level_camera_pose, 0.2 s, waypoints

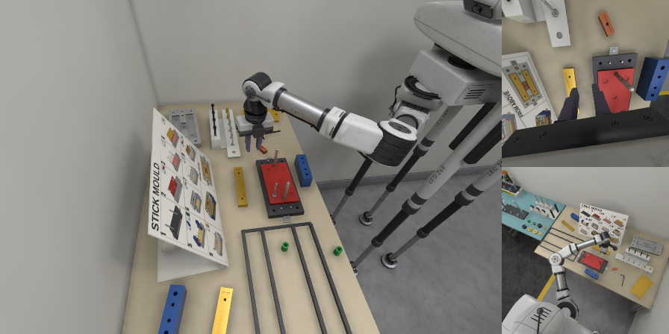R 38 572 612, 1 100 0, 96 -1 29, 25. Base. Camera 1564, 4 74 67, 100 -5 0
R509643403501600500596499529025 B500500500

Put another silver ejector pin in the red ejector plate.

R501643418500600500597500524025
